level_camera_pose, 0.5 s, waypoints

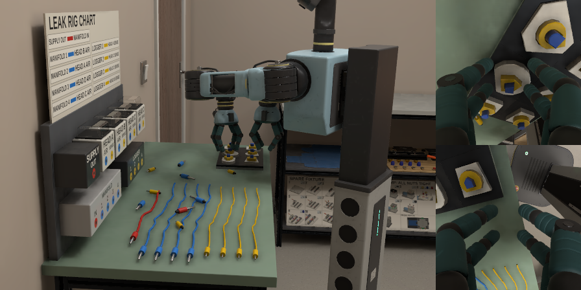R 167 448 1719, 0 100 0, 95 0 -32, 23, tips 19 -19 131, 19 19 131, -19 19 131, -19 -19 131. L 42 496 1878, 6 99 -13, 89 1 45, 40, tips 19 31 136, 19 -25 135, -19 -28 135, -19 28 134. Base. Camera 542, 0 25 97, 100 -2 0
R542612680500600500595500468023t500500500i500500500m500500500r500500500 L510624719506599487589501545040t500500500i500500500m500500500r500500500 B500500500

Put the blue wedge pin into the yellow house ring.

L501607718505600496551501586110t500533496i500463496m500465496r500535497
